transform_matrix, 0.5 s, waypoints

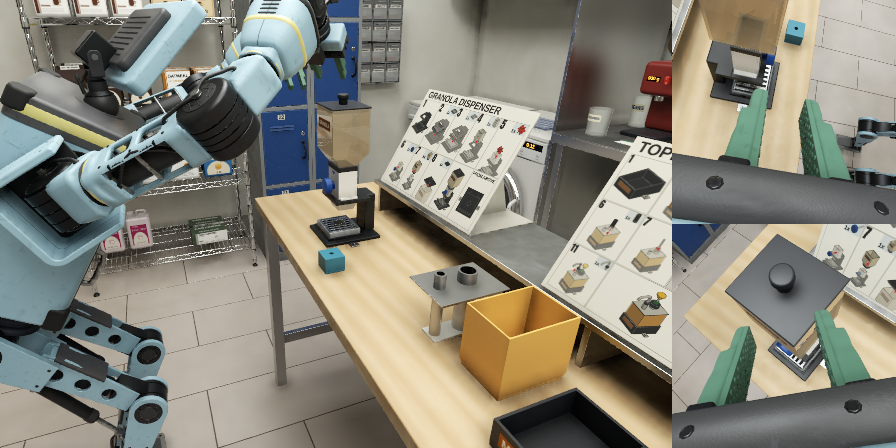R 623 -135 441, 48 54 -69, 76 -65 2, 46. L 622 120 386, 0 -73 -68, -100 0 1, 26. Base. Camera 240 -1110 542, 34 84 -41, 93 -38 0
right matrix: 0.439 0.761 0.478 0.623 0.532 -0.649 0.543 -0.135 0.724 0.016 -0.690 0.441; gripper: 0.046
left matrix: 0.005 -1.000 -0.003 0.622 -0.681 -0.001 -0.732 0.120 0.732 0.006 -0.681 0.386; gripper: 0.026
base: 0.000 0.000 0.000

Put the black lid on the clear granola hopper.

done
